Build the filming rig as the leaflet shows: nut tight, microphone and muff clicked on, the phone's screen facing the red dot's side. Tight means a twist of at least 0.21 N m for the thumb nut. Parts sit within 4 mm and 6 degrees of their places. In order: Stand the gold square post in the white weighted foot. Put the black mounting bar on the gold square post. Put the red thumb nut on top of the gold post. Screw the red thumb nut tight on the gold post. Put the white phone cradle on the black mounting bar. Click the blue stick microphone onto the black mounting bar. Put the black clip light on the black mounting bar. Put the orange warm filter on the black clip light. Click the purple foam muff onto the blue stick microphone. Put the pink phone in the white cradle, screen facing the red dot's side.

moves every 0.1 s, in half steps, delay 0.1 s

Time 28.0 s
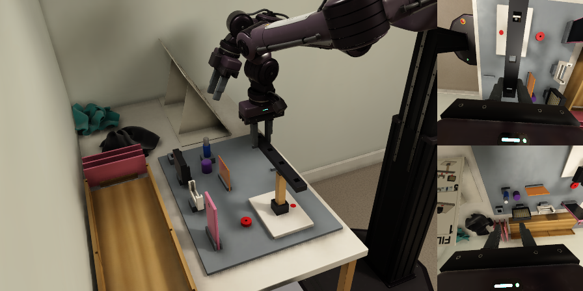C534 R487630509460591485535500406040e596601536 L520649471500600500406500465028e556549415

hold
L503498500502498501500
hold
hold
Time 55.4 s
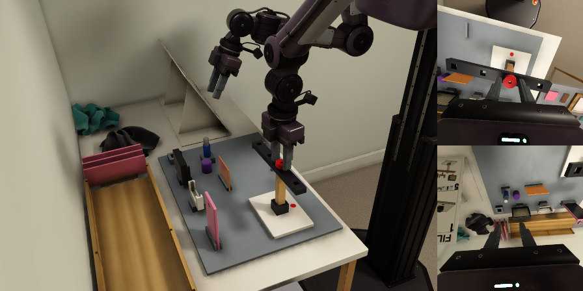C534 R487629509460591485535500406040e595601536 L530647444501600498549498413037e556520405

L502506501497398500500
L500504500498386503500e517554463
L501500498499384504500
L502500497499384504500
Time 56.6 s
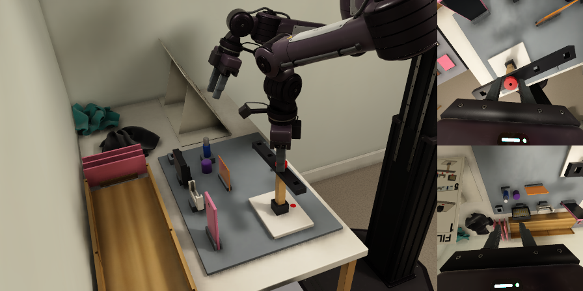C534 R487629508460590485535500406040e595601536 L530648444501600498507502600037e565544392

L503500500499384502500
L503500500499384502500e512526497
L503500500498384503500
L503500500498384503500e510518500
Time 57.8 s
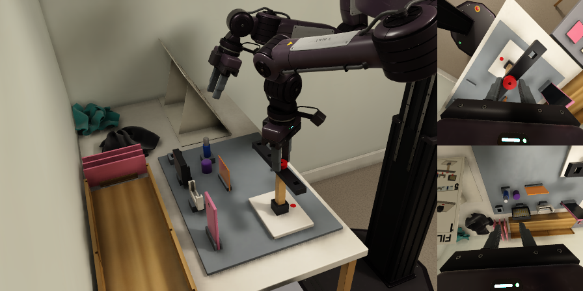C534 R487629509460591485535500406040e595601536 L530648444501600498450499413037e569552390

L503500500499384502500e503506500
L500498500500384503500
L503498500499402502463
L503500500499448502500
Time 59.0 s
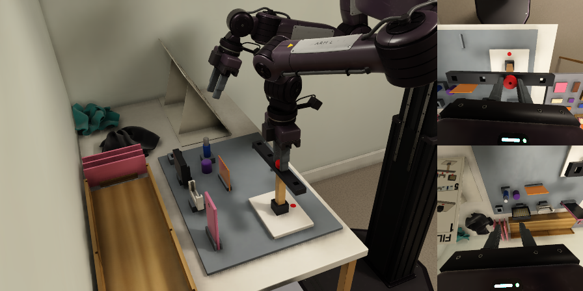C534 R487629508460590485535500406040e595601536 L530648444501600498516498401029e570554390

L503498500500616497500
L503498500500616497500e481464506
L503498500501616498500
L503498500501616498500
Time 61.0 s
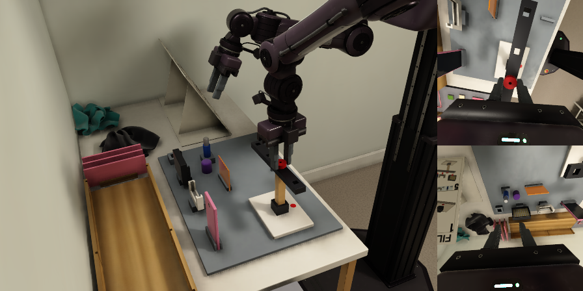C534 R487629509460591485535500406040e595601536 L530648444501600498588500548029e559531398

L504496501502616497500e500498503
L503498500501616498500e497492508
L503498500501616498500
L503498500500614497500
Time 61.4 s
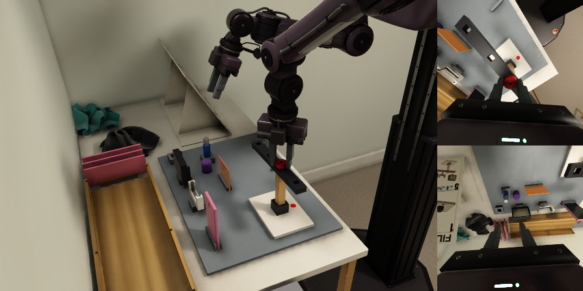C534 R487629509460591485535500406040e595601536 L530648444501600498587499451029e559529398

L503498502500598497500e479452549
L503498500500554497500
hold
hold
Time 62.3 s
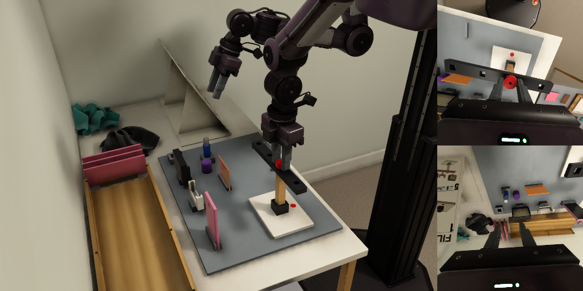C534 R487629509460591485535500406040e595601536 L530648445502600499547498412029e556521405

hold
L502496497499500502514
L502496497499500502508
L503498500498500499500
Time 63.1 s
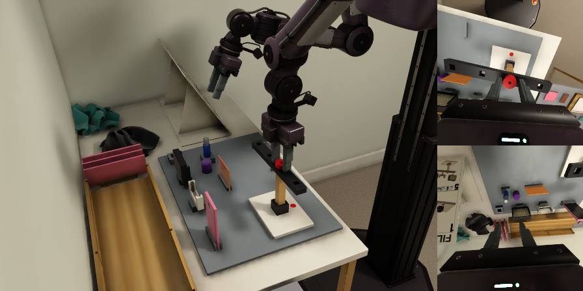C534 R487629509460591485535500406040e595601536 L531648444502600498547497412037e556521405

L503500500499464502500
L503500500499416502500
L502502501500392503500
L503502500499384504500e520554463
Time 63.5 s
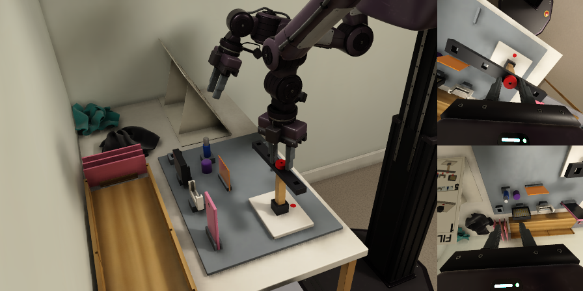C534 R487629509460591485535500406040e595601536 L530648445502600498579497439037e557524403

L504500498498384503500
L502498497499384502500
L501498498499384502500
L503498500498386503500
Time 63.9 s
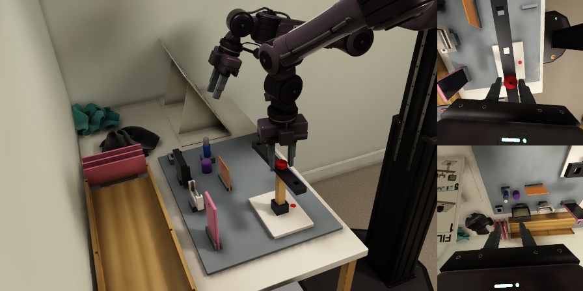C534 R487629509460591485535500406040e595601536 L530648444502600498597499524037e561534396

L503498500498384503500
L502498501499384502500
L502500501499384502500e512526494
L502500501498384503500
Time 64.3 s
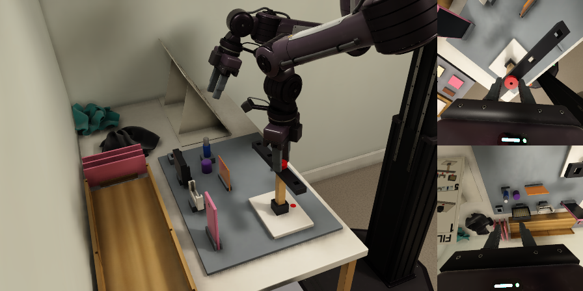C534 R487629509460591485535500406040e595601536 L530648444502600499542501591037e565542392

L502500501498384503500
L503500502498384503500e512526497
L503500500498384503500
L503498500499384502500
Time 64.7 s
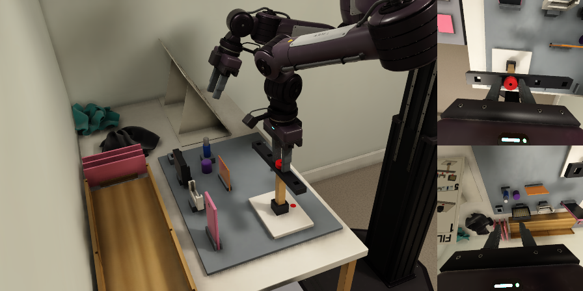C534 R487629509460591485535500406040e595601536 L530649444501600498455502589037e567548391

L503498500499384502500
L503500500498386503500e507514500
L502500501498384503500e496496502
L500498503498384503500e496496502
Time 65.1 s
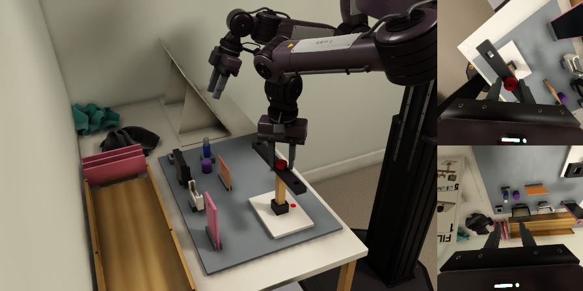C534 R487629509460591485535500406040e595601536 L531649444501600498405502531037e570553390

L502498501499384502500e499498502
L503498500499384502500e497494500
L501498498498384503500e499500502
L502500501498384503500e499500502
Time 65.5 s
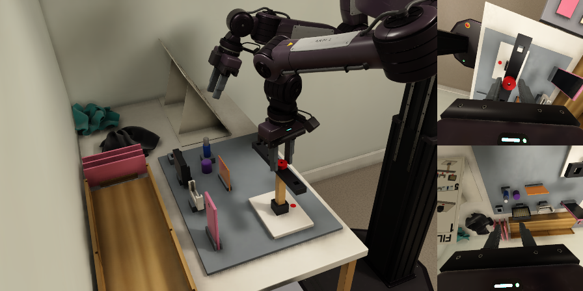C534 R487629509460590485535500406040e595601536 L530649444501600497423499436037e570552390

L503500500500384503500e500500500
L503498500500384503500e500498500
L503498500499384502500
L502498501499386502464e508520503
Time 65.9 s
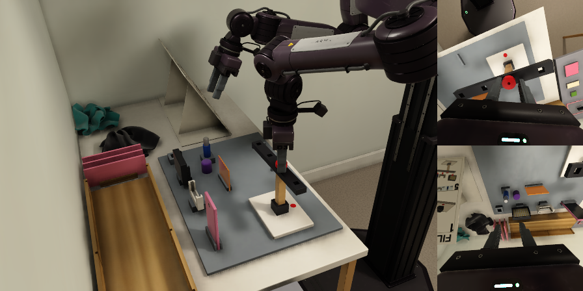C534 R487629509460591485535500406040e595601536 L530649444501600498502498400037e570552390

L503498502499420502500
L502498501499468502500
hold
hold
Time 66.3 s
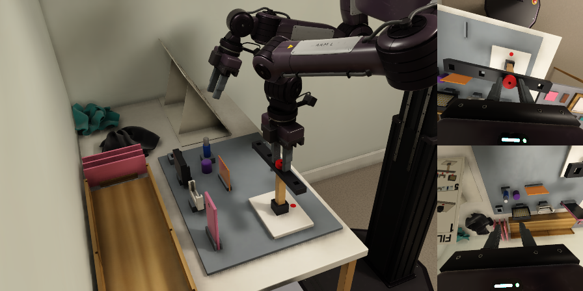C534 R487629509460591485535500406040e595601536 L530648444501600498547497412029e571556390

L502498501500500500500
L502498501500502500500
L503498500500536500500
L503498500501584498500
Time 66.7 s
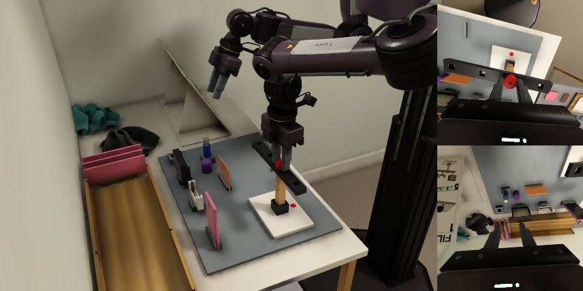C534 R487629509460591485535500406040e595601536 L530648444501600498543497410029e571556390

L503498500502608497500e484470501
L502498501501616498500
L503496500501616498500
L503496500501616498500
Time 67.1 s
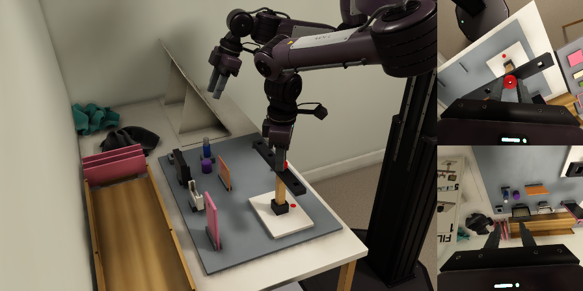C534 R487629509460591485535500406040e595601536 L530649444501600498463498407028e568550390

L503496500501616498500e483466510
L503496500500616497500
L503496500500616497500
L503498500501616498500e483466513
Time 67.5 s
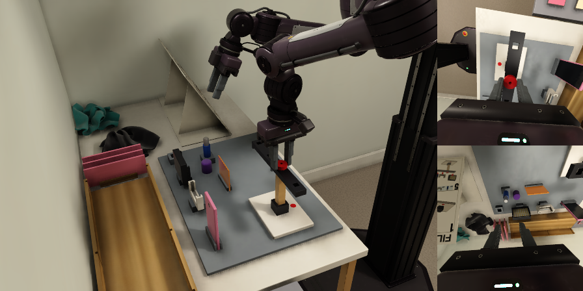C534 R487629509460591485535500406040e595601536 L530648444501600498404500471028e565544392

L501498498501616498500
L501498498501616498500
L502498497500616497500e482464521
L501498498500616497500
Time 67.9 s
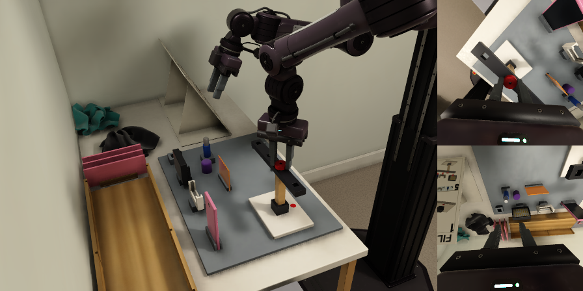C534 R488629509460590485535500406040e595601536 L530649444500600499417501556028e562536394

L501498498500616497500
L500498497500616497500e489488515
Re496500499 L500496497500616497500e498502503
L500496497498616499500e499508502
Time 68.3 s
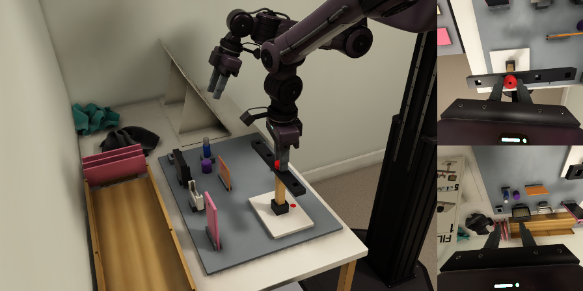C534 R488630509460591485535500406040e595602536 L530649444501600499493501600028e559530398

Re498492496 L500498497500616500500e499502502
L501498498501616498500e500498503
L501498498501616498500e496500505
Re497502500 L503498500501616498500e500504500
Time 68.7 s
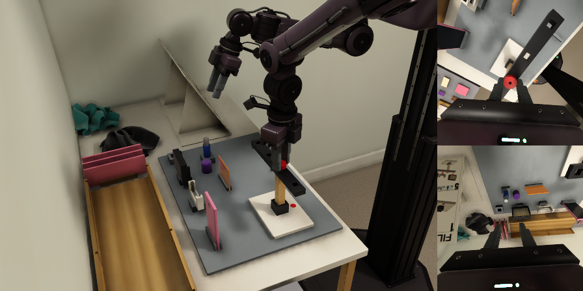C534 R487629509460590485535500406040e595601536 L530648444501600498573500568028e559530398

L502498501501616498500e504508498
L502498501502616497500e500506500
Re496502499 L502498501502616497500e495494506
L504498501501616496500
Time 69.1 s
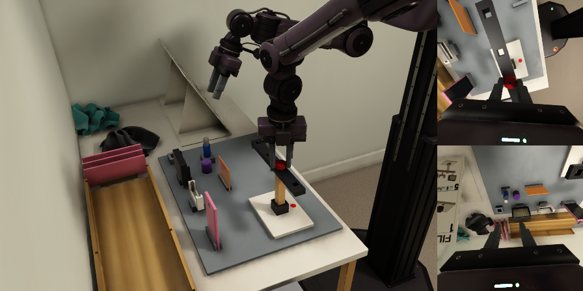C534 R487630509460591485535500406040e595602536 L530649444501600498599499485028e560531397

L504498501500614497500
L504498501500612497500e482458539
L504498501500582497500e481456546
L503498500498536499500
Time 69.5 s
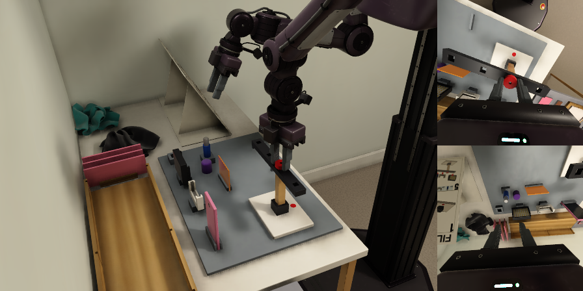C534 R487629509460591485535500406040e595601536 L530649445501600499554498416028e557524403

L504496498498508499500
hold
hold
L503498500498500499514
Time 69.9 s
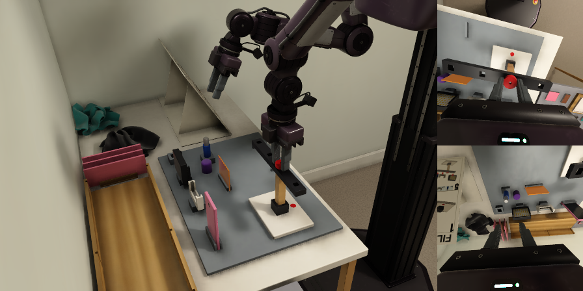C534 R487629509460591485535500406040e595601536 L530649445501600499547498412028e556521406

L503498500498500499509
hold
hold
hold
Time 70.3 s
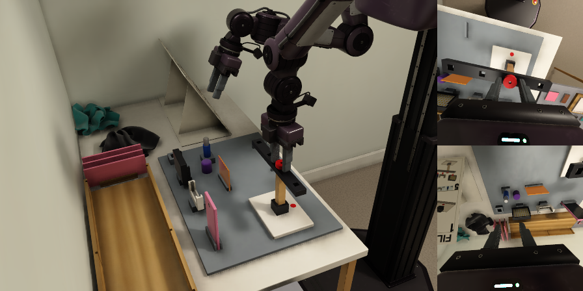C534 R487629509460590485535500406040e595601536 L530648444502600498547498412037e556521406

L501498498499468502500
L501500498499420502500
L503502500499392502500
L503500500498386503500e520552463
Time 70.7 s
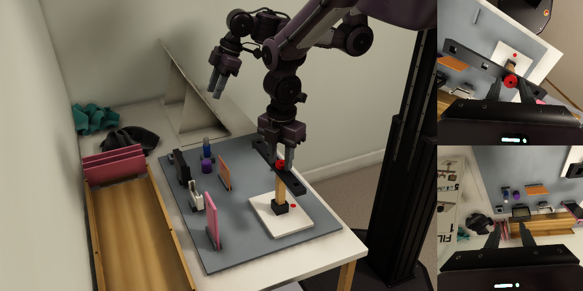C534 R487629509460591485535500406040e595601536 L530649444502600498578497437037e556523403

L503498500498384503500
L504500498498384503500
L503500500498384503500
L502498501500384503500
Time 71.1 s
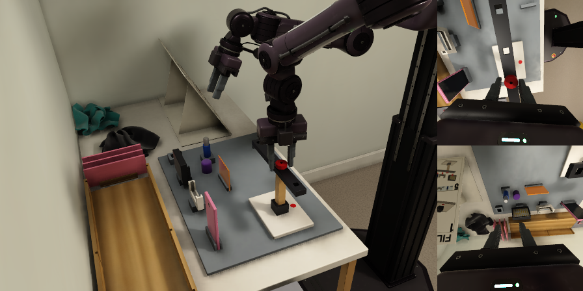C534 R487629509460591485535500406040e595601536 L530649444502600498598499521037e560534396

L503498500500384503500
L504498498498384503500
L503498500498384503500e511528495
L502500501499386502500
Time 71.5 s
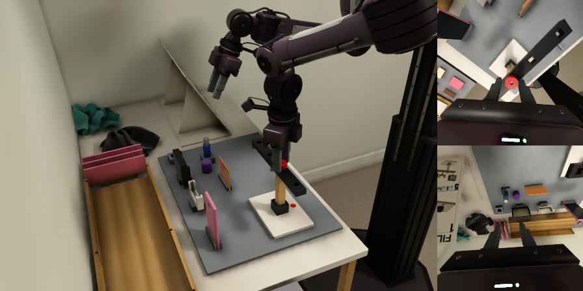C534 R487629509460591485535500406040e595601536 L530648444501600498544501590037e565542392

L502500501499384502500e510526497
L504500501499384502500
L503500500498386503500
L502500501498386503500
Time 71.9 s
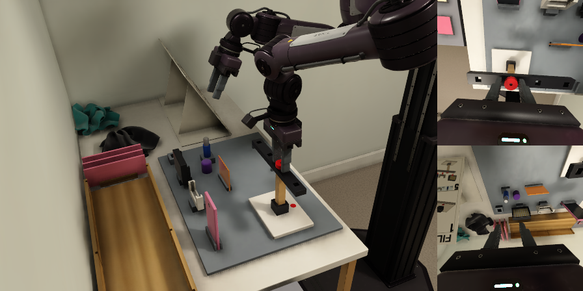C534 R487629509460591485535500406040e595601536 L530649444501600499457502590037e567548390

L502498501499384502500
L501498498499384502500e506516502
L503500500498384503500e498496503
L503500502498384503500e495494504
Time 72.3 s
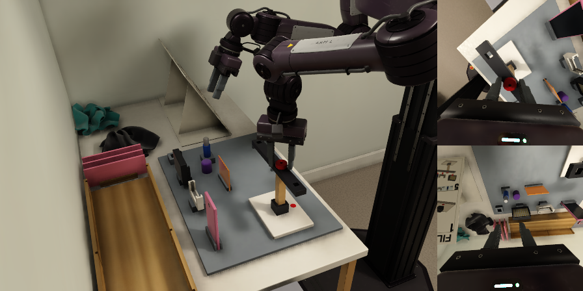C534 R487629509460591485535500406040e595601536 L530649444501600498403501523037e570554390

L503498502499384502500e498498503
L502498501499384502500e498498503
L502498501499384502500e499500502
L503498500499384502500e497496500
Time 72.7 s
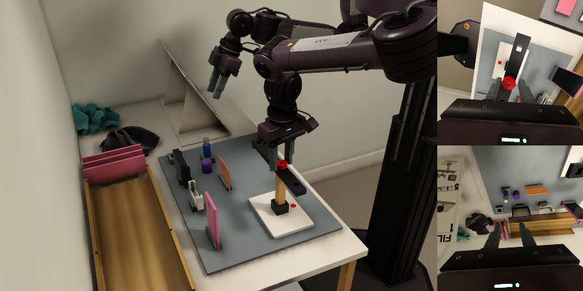C534 R487629509460591485535500406040e595601536 L530649444501600498422499438037e570553390

L504498498498384503500e500500500
L503498500498384503500e500498500
L503498500499384502500
L500498500499386502463e509518501
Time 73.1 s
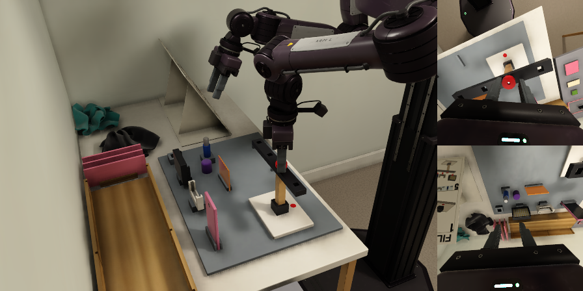C534 R487629509460591485535500406040e595601536 L530648444501600498500498400037e570552390

L502498501499416502500
L503498500499464502500
L503500500
hold
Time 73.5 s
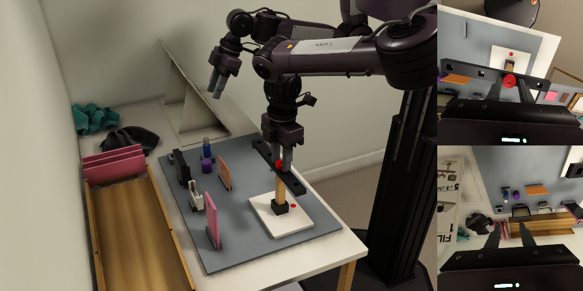C534 R487629509460591485535500406040e595601536 L530648444502600498547497412029e571556390

L502498501502500501500
hold
L502498501500526500500
L502498501501566498500
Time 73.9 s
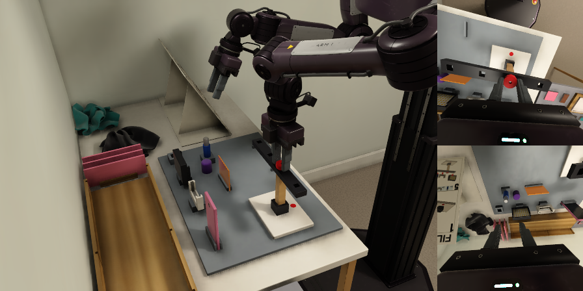C534 R487629509460591485535500406040e595601536 L530648444501600498545497411028e571556390

L502500501501590498500e486476502
L503500502501596498500
L504498501501598498500
L504498501501596498500
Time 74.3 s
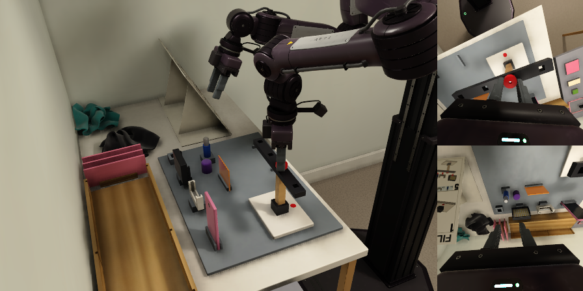C534 R487629509460591485535500406040e595601536 L530648444501600498479498402028e569551390

L503498500501584496500e488476506
L503498500500568497500
L503498500501558498500
L503498500501554498500
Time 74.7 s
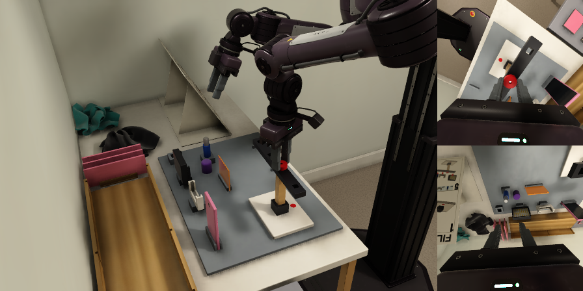C534 R487629509460591485535500406040e595601536 L530648444501600498427499432028e567547391

L503498500500554497500
L503500500500554497500e489480509
L503500500501554498500
L504500498501554498500
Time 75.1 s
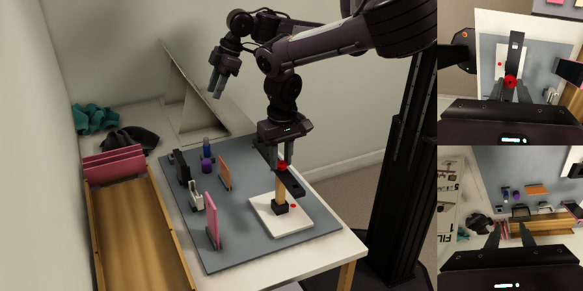C534 R487629509460591485535500406040e595601536 L530648444501600498406500467028e565544392

L504500498501546498500
L502500497498532499500
L503498500500500500500
hold
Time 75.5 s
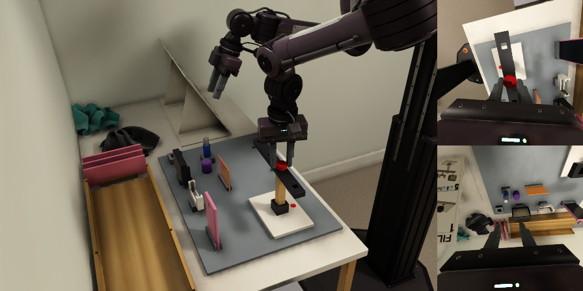C534 R487629509460591485535500406040e595601536 L530648444501600498400501493029e564541392

hold
hold
hold
L502498501500502500500
L502496501500512500500
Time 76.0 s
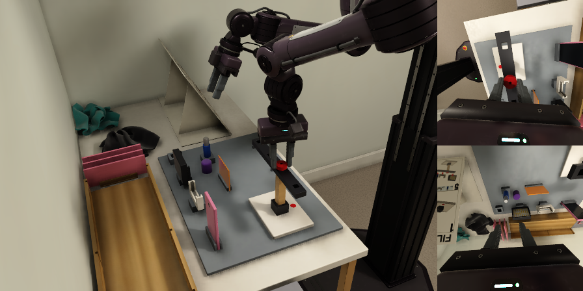C534 R487629509460591485535500406040e595601536 L530648444501600498401501489028e564542392

L503494500500520500500
L501494498500516500500
hold
hold
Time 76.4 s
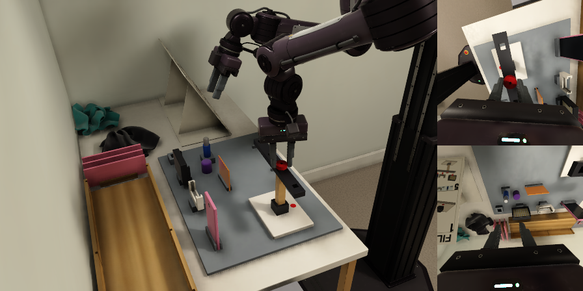C534 R487629509460591485535500406040e595601536 L531648444501600499400501499029e564541392

R503494500 L503498500500500500500
hold
hold
hold
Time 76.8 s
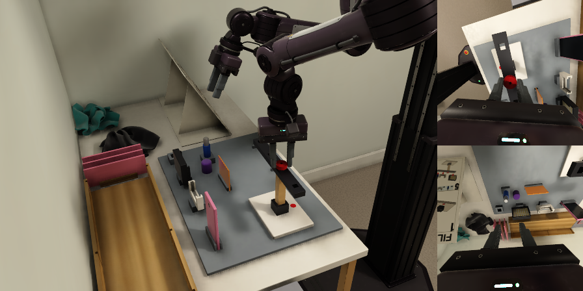C534 R487629509460591485535500406040e595601536 L531648444501600499400501498029e564541392

L503498500500500500515
L503498500500500500509
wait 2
R503498500500500500540
R500494490499504502540 L502482501
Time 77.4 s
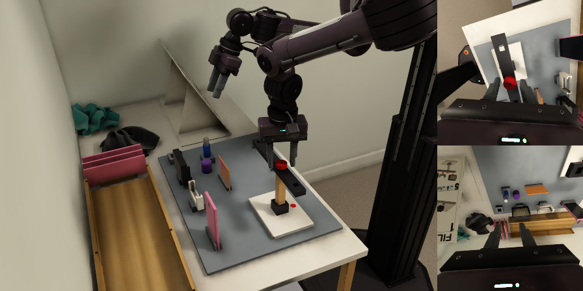C534 R487629509460591485535500406040e595601536 L531648444501600499400501498038e564541392

R494492478498510506540 L500464500500500503500
R489494467497516510540 L500448490503484502500
R487498461496522512540 L499436477509462501511
R484502454497526515539 L501438458513448502500
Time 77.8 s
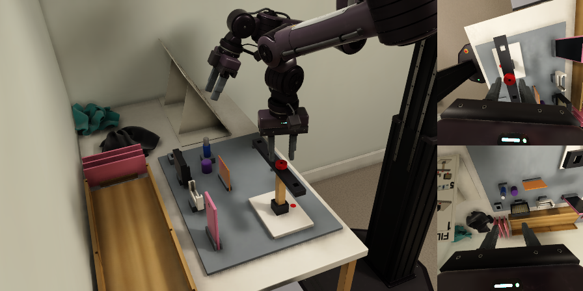C534 R486628504455589487528500404057e592601544 L530641443500600500400500493038e566538389

R482506450497530518500 L506448440515442503500
R484512451498530516500 L508460429514440505500e574486433
R485516452498530516500 L505472425512438507500e578490441
R486524445500530517500 L504484426511438508500e579498449
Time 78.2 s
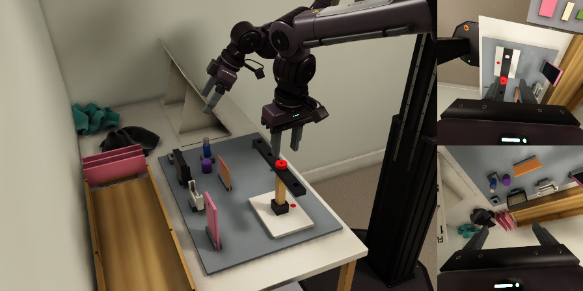C534 R481630494443582497506500400096e571597561 L531629431495599509412500452048e580534374

R483532435501528518500 L505492429510440510500e578502458
R482542427501518513500 L502496430508440513500
R483552418501504506500 L503498428508438513500
R487560419501488498500 L507498426505438514500
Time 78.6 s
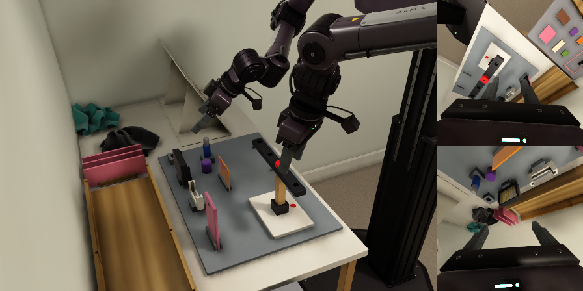C534 R476637480434574510485500401096e548591551 L530627415482598512444500417049e598534364

R491560427499474492500 L507496426502440514500
R495560442498468486500 L504498426502440514500
R497554456499466484500 L503500425501440516500
R497550463499464484500 L501504424499444514500
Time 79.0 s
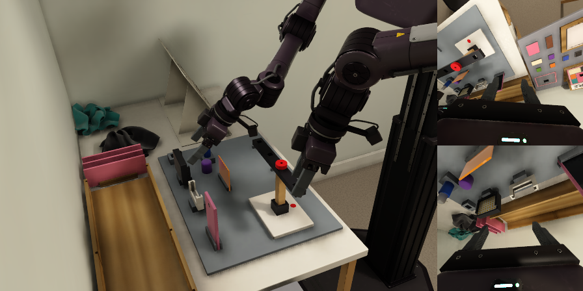C534 R472650464436577501499501400096e554595537 L532627397468595503489499401049e614535360

R499548467500464483500 L503506425497448510500e524496498
R503546472501468486500 L503506435497458508500
R504544478501472488500 L503502452497472508500
R504538488501478491500 L503502475498486503500
